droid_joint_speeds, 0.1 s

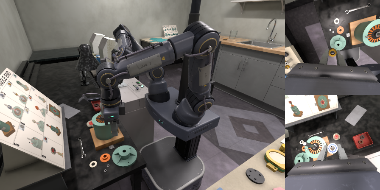R joints 17 32 69 114 -78 78 94, 450 -89 989, 54 -14 -83, -25 -97 0, 34. L joints -13 27 -5 83 -18 74 -6, 501 198 973, 0 0 -100, -35 -94 0, 25. Torso joints 440. Base. Camera 609 622 1366, -41 -77 -49, -88 48 0

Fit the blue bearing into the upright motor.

[-0.61, 0.41, -0.18, -0.63, -0.10, 0.22, -0.26, 1.00, 0.00, 0.01, 0.00, 0.03, 0.00, -0.04, 0.01, 1.00, 0.012, 0.000, 0.000, 0.00]
